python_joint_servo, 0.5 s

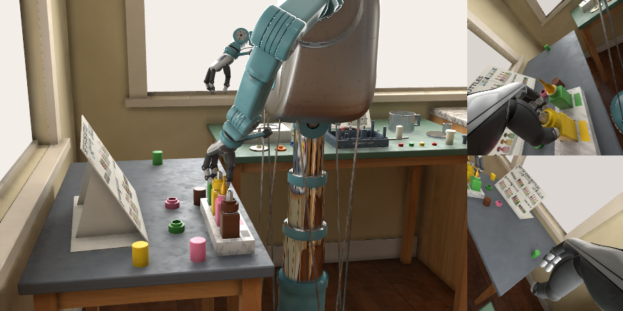R joints -37 52 35 114 80 -63 -34, 298 -448 278, 0 0 -100, 87 50 0, 35, tips 16 22 124, 21 72 126, 4 72 125. L joints 65 66 -128 115 -16 -20 78, 273 254 127, 1 1 -100, -68 73 0, 35, tips 15 -21 124, 21 -71 125, 4 -71 125. Torso joints 575. Base. Camera 233 1664 588, 0 -96 -26, -100 -1 1
right.servo_j([-0.646, 0.908, 0.620, 1.992, 1.395, -1.094, -0.596])
right.gripper.move(0.035)
right.move_thumb(0.016, 0.022, 0.124)
right.move_index(0.021, 0.072, 0.126)
right.move_middle(0.004, 0.072, 0.125)
left.servo_j([1.130, 1.148, -2.239, 2.000, -0.281, -0.342, 1.365])
left.gripper.move(0.035)
left.move_thumb(0.015, -0.021, 0.124)
left.move_index(0.021, -0.071, 0.125)
left.move_middle(0.004, -0.071, 0.125)
torso.move(0.575)
base.move(0.000, 0.000, 0.000)

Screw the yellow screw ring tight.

right.servo_j([-0.648, 0.908, 0.622, 1.993, 1.396, -1.095, -0.595])
right.move_thumb(0.016, 0.021, 0.124)
left.servo_j([1.407, 0.896, -2.455, 1.692, -0.616, 0.453, 1.139])
left.gripper.move(0.020)
left.move_thumb(0.017, -0.047, 0.117)
left.move_index(0.020, -0.055, 0.121)
left.move_middle(0.005, -0.063, 0.123)
